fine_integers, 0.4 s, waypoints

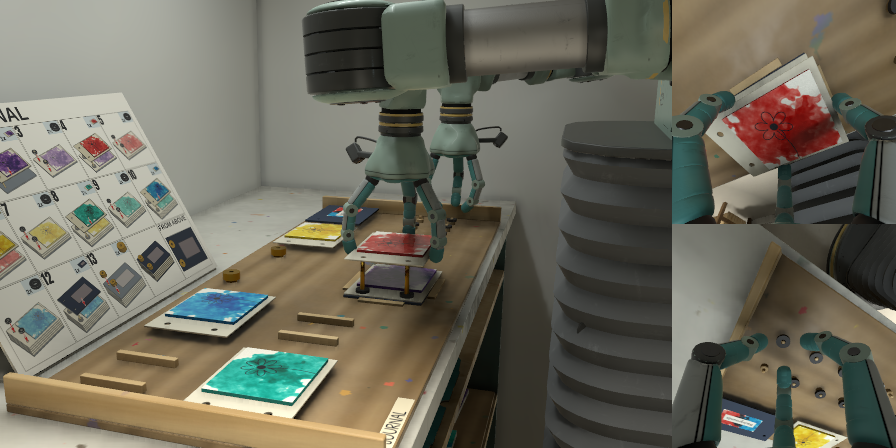R 412 -388 51, 0 0 -100, -1 100 0, 41, tips 0 -29 146, 25 14 146, -25 14 146. L 426 -10 69, 0 1 -100, -1 -100 -1, 115, tips 0 64 148, 58 -32 147, -58 -32 147. Base. Camera 201 937 325, 31 -92 -23, -95 -32 0
41248,-38828,5145,135,-31384,5,4126,0,-2855,14620,2475,1414,14622,-2493,1447,14644,42608,-955,6892,-31358,79,-14,11476,0,6378,14771,5763,-3208,14707,-5793,-3245,14703,0,0,0

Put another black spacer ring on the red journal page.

41225,-38868,4383,136,-31386,-7,4110,0,-2864,14619,2439,1428,14617,-2457,1460,14636,42662,-1117,6755,-31396,73,-13,10010,0,5886,14772,3974,-2782,14807,-3998,-2850,14801,21,-3,-1
